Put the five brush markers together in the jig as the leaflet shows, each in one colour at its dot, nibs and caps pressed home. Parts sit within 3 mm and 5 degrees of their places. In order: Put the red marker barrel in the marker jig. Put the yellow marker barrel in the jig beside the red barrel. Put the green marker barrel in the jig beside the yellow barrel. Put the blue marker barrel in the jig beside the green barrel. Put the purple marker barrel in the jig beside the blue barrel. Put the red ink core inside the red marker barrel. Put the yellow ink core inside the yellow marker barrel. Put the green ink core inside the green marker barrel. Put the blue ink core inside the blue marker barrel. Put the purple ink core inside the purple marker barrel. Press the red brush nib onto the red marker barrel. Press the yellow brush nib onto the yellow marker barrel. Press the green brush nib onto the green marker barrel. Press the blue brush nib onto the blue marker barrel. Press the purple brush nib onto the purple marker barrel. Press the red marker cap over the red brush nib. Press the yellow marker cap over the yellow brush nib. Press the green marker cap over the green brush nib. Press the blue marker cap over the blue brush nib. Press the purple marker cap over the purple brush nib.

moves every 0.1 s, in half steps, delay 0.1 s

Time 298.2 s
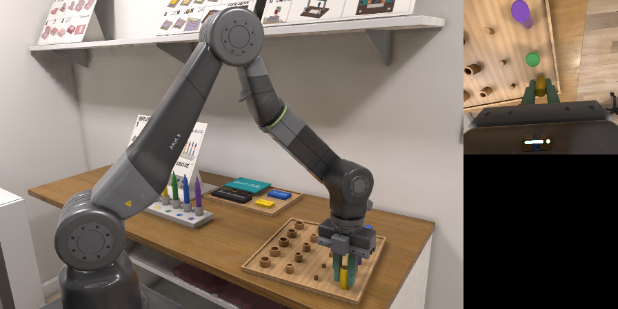C516 R554627431500600499579500438020e495496430

R498488499
R498474499
R496460499
R496450499
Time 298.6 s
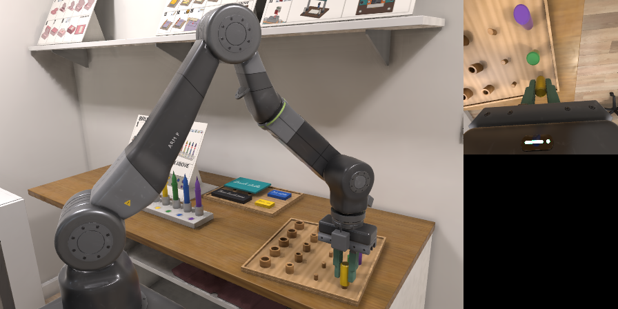C516 R554624431500600500579500438020e494495430

R494436500
R490426506
R484420514
R477418523
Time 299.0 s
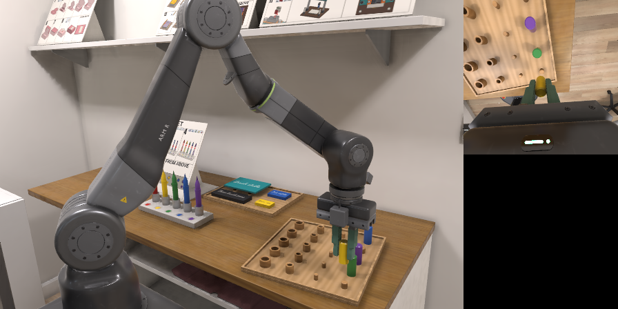C516 R552609432500600500579500438020e486489428

R469424531
R461432537
R453440545
R445448551
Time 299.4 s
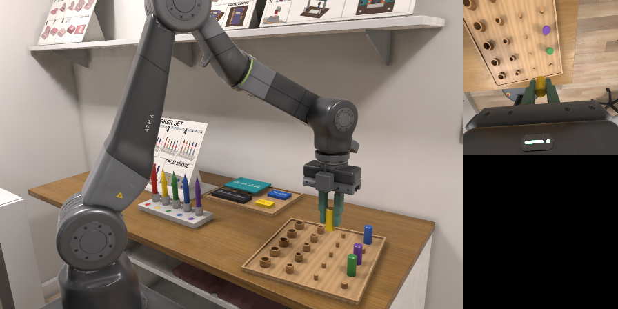C516 R546593440500600499579499438020e473481427

R438458560
R434466569
R428474574
R428482574
